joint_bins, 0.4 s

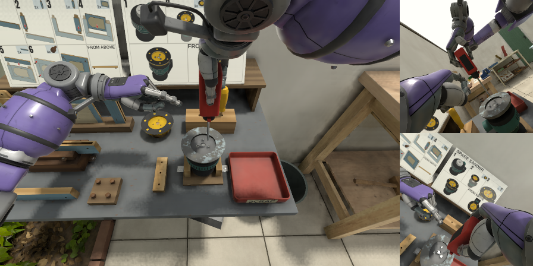R joints 115 29 -77 124 64 -101 88, 437 -18 337, 0 1 -100, 100 2 0, 36, tips 14 21 124, 20 72 125, 4 72 125, -13 63 120. L joints 57 38 -26 86 119 -76 -70, 484 100 233, 0 -64 -76, -1 76 -64, 0, tips 33 -78 94, 29 -110 121, 5 -40 64, -10 -38 59. Torso joints 476. Base. Head 0 50. Camera 141 0 561, 64 0 -77, 0 -100 0

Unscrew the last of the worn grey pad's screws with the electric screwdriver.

128 128 128 127 128 128 128 54 128 128 128 128 128 128 128 128 128 128 128 128 135 121 125 117 125 126 126 0 128 128 128 128 128 128 128 128 128 128 128 128 128 128 128 128 128 128
